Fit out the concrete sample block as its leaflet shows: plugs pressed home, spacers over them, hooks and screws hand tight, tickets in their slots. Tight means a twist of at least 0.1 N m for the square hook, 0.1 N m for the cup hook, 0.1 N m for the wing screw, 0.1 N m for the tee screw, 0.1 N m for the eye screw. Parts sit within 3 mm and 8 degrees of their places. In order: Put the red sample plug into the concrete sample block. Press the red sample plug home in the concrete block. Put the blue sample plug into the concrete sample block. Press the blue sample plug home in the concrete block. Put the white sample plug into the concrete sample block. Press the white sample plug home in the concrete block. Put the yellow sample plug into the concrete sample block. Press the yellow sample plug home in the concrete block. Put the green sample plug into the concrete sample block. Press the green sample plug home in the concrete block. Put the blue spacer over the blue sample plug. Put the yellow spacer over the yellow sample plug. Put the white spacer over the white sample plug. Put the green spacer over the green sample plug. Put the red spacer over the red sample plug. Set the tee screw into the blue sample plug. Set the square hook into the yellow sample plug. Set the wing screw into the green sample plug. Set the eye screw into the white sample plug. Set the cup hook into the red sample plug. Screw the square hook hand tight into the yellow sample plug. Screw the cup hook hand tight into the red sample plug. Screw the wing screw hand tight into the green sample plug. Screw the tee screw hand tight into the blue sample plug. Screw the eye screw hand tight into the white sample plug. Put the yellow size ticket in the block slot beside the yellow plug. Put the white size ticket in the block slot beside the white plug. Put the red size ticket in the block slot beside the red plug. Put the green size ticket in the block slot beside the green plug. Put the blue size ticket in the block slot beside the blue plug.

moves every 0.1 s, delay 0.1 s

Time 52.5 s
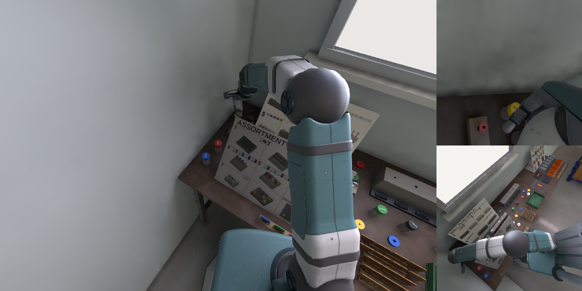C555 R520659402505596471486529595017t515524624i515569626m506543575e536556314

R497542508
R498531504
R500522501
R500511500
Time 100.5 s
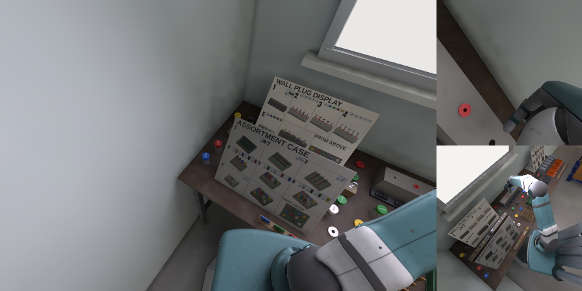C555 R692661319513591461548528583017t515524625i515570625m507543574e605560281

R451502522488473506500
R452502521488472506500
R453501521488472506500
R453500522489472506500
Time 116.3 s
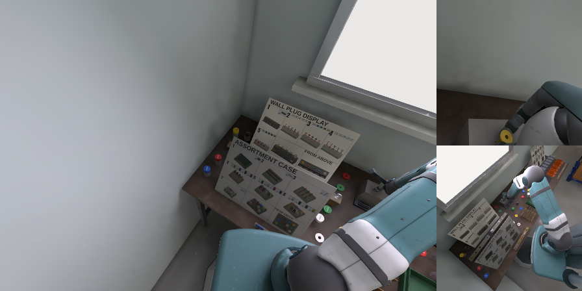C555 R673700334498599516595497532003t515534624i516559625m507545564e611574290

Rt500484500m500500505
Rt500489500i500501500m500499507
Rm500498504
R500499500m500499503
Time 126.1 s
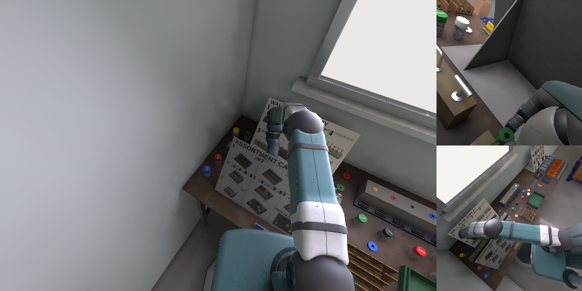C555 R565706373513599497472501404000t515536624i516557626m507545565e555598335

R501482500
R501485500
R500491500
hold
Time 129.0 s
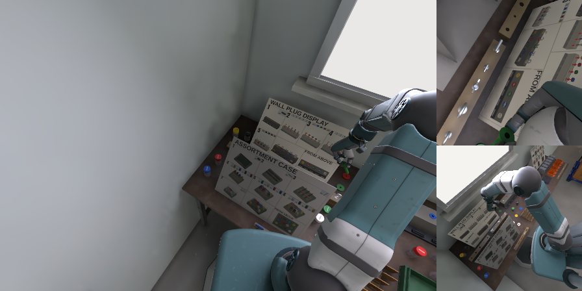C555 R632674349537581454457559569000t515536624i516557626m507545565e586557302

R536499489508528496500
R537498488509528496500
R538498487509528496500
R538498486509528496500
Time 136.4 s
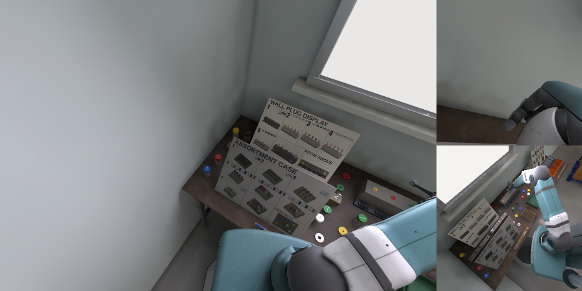C555 R707691316515599506593484534033t515515626i515582627m507543574e618578279

Rt501478497i501519497
hold
Rt500496499
hold
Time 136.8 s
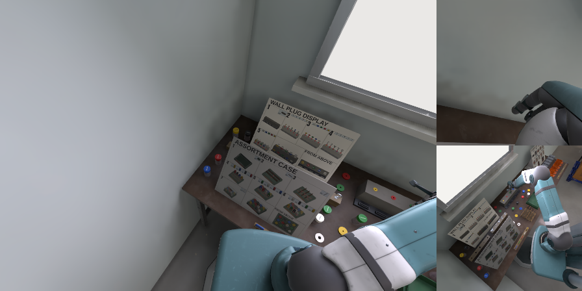C555 R707691316515599506593484534071t515488623i516604624m507543574e618578279

R499500499t500505501i500494501
R492503494501501501500t500512501i500487501
R483506488501503502500t500513501i500489500
R473510481502504503500t500511501i500493498
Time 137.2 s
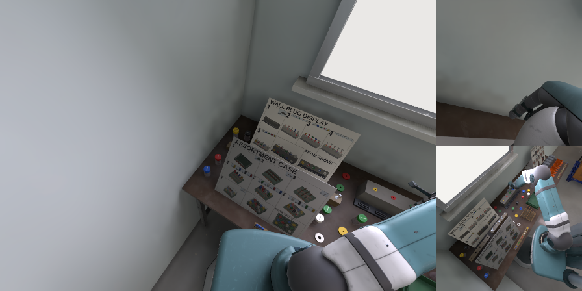C555 R703692314514599507593485532055t515497624i516591626m507543574e618577278

R466514476503506504500i500491487
R461516473503507505500i500488482
R460515473502507505500t500500497
R461514471502507505500t500504493
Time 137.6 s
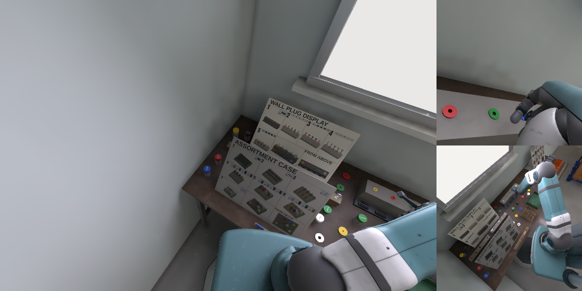C555 R687698303509599510597489522042t516504625i516578609m507543574e616572275

R462515469502508505500t500509486
R462516470502508504500t500511484
R462517471502508504500t500507496i500497500
R463517471502508505500t499496504i500499500
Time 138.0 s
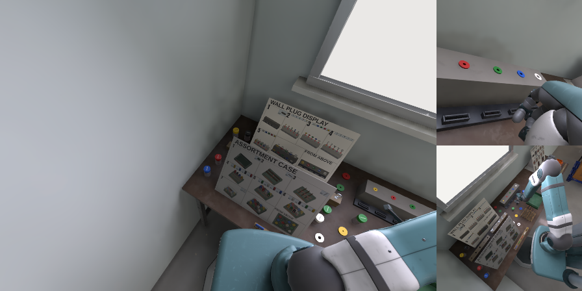C555 R670705290504599513599495510030t516516610i516577607m507543574e617570271

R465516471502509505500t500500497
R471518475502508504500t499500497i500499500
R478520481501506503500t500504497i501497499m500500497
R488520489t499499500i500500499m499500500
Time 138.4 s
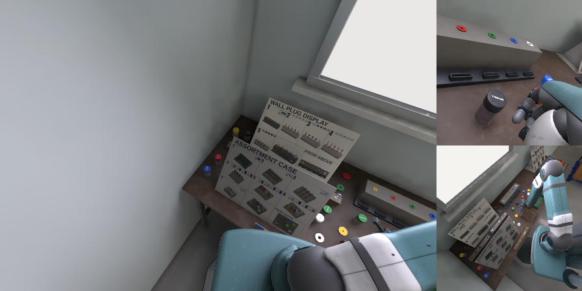C555 R657713280500599516600500499029t515515610i516575607m507543573e620574267

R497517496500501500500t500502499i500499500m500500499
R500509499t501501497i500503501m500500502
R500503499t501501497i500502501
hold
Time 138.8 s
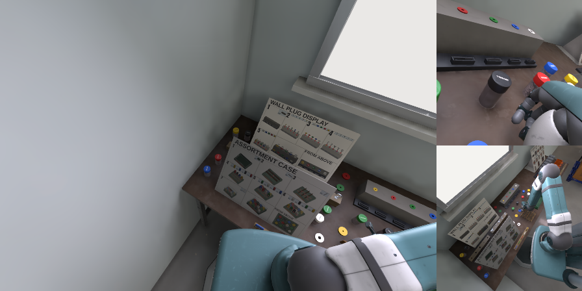C555 R656718279500599516600500498028t516517608i516577607m506543574e622578267

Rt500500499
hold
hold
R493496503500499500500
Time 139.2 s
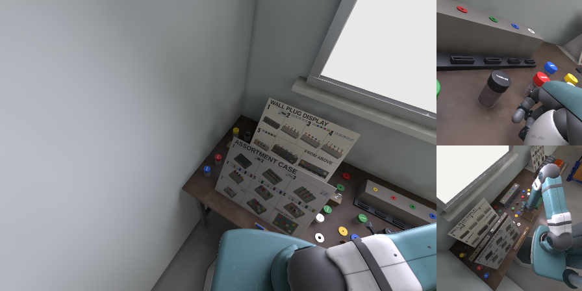C555 R656718279500599516600500498028t516517607i516577608m506543574e622578266

R486492507500498500500
R479487511500496500500
R474486513500495500500
R477495511500496500500
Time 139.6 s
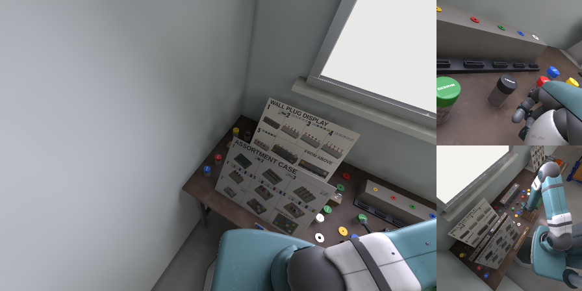C555 R647713283499599516600500503028t516517607i516577608m506543574e619573270

R483506509500497501500
R491513506500498501500
R496514503
R499508502
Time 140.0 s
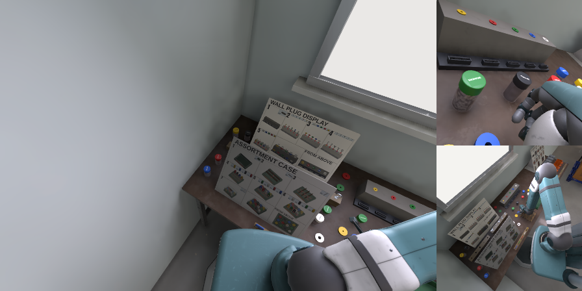C555 R643717285498599516600501506028t516517607i516577608m506543574e620577273

hold
hold
hold
R501506502500499500500
R501512504
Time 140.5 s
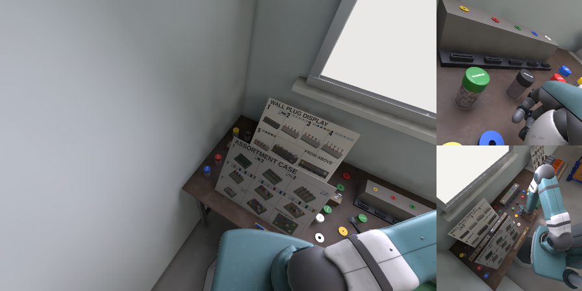C555 R643718286498599516600501507028t516517607i516577608m506543574e620579274

R500515504500499500500
R500516503
R500514501
R500511500
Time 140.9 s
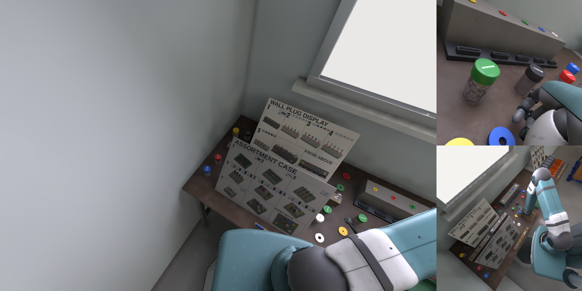C555 R643724287498599516600501508028t516517607i516577608m506543574e623585275

R500506499
hold
hold
hold
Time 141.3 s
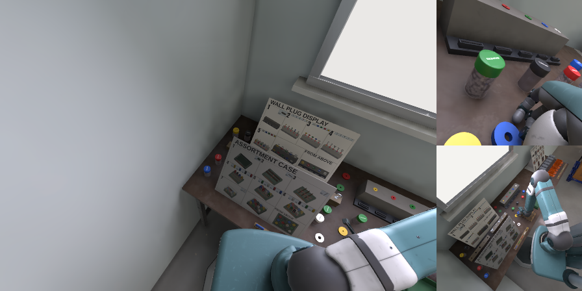C555 R643726287498599516600501508028t516517607i516577608m506543574e623587275

Rt500506500i500495500
hold
Ri500495500
Ri501495500
Ri500495500
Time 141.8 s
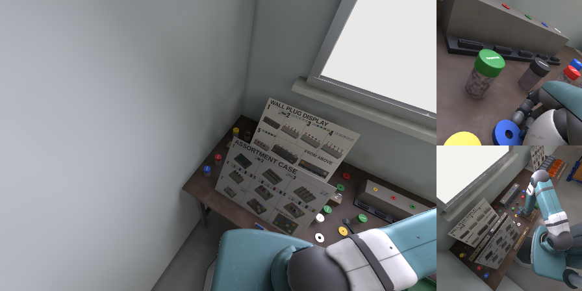C555 R643726287498599516600501508020t516523607i517571607m506543574e623587275

Rt500499500i500495500
Rt500498499i500499499m500500499
R500500500t500501499i500498499m500500497
R500498500i500499499
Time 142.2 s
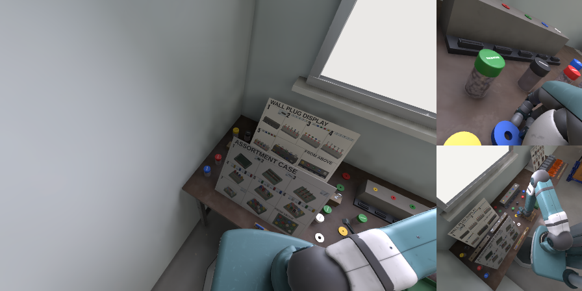C555 R643727287498599516600501508020t516521606i517568607m506543573e623587275

R500493500t500503500i500498500m500500497
R499487500m500500497
R499483500m500500497
R499482501
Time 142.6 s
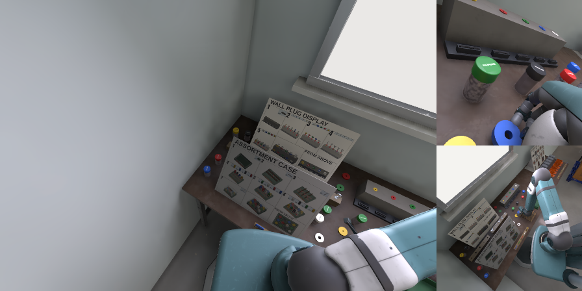C555 R642722287498599516600501508018t516523606i517569608m506543569e621582275

R500486501m500501499
hold
R500499500
hold
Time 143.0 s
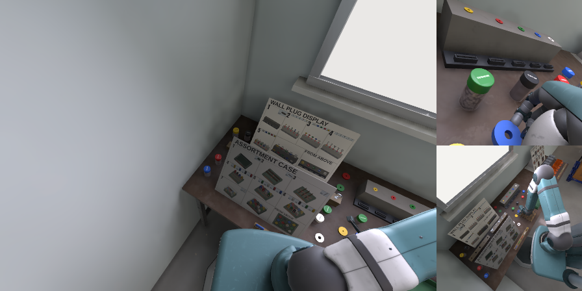C555 R642718287498599516600501508018t516523606i517569608m506544568e620578274

hold
R509493502
R520484505
R530475508501501500500
R536470509
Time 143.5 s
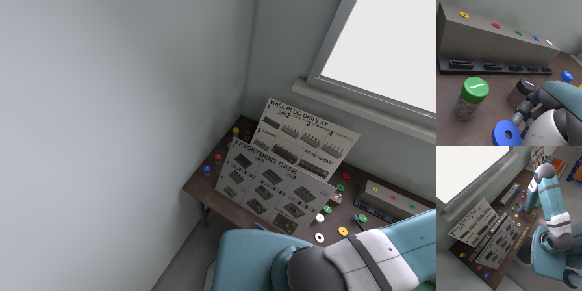C555 R648713289498599516600501508018t516523606i517569608m506544568e617572273

R540468509500501500500
R542469509500501500500
R544471508501502500500
R545474508501502499500
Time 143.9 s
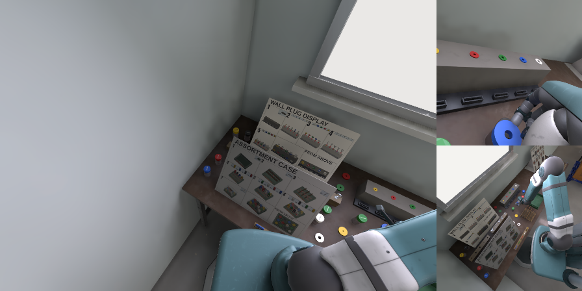C555 R666700293498599517600501506018t516523606i517569608m506544568e613564271

R546479508
R548484509500501500500
R551491510501501500500
R552497511501502499500
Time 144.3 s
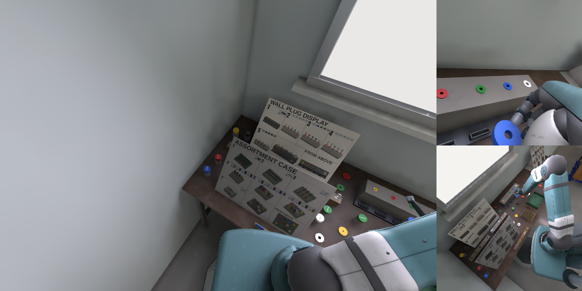C555 R687692296499598518600501503018t516523606i517569608m506544568e615567270

R552501511
R551505511i501497499
R549509511501501499500i501496499m500500499
R543512509t501502499i501495498
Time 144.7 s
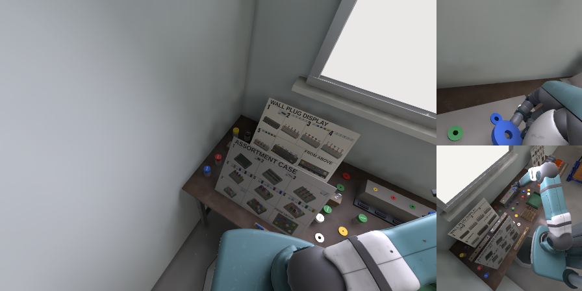C555 R709693301499598518600501502018t516523606i517569608m506544568e622581272

R526515504501501499500t501503499m500500498
R509516501m500500498
R501511499m500500498
hold
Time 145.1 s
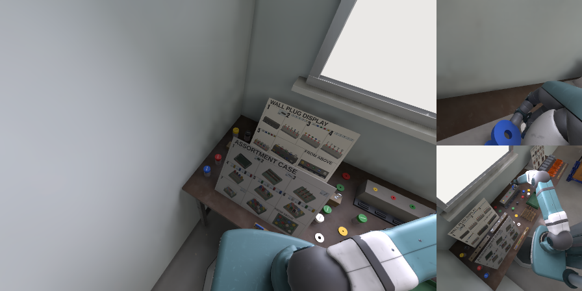C555 R719699303499598519600501501018t517524607i517568608m506544566e625591273

hold
hold
R497505501499499500500
R495510501498498500500
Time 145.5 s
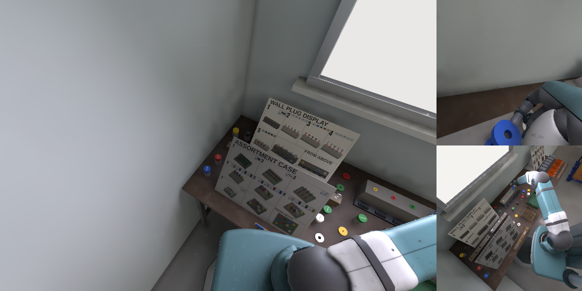C555 R719699303500598519600500501018t517524607i517568608m506544565e625591273

R496511501499498500500
R497510501
R499507501
R500505500
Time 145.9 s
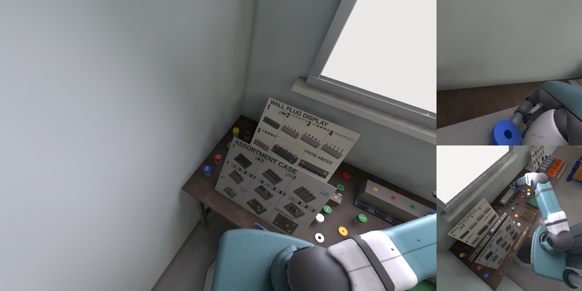C555 R717704304499598518600500503018t517524607i517568608m506544565e626594273

R500503500
hold
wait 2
Rt499502499i500496499
Rt500501500i500499500
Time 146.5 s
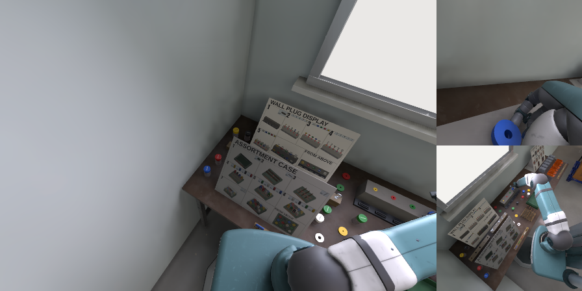C555 R717705304500598518600500503018t517524607i517568607m506544565e626594273

Rt500499500i500501500
Rt500496500i500503500
Rt499494500i500505500
Rt498492501i499508500m500499504
